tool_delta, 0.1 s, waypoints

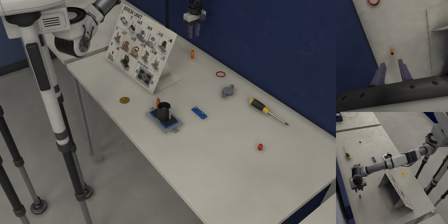R 134 846 1567, 0 100 0, -82 0 -57, 34. Base. Camera 988, 0 66 75, 100 0 0

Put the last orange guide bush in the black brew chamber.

R500500499500500499500 B500500500
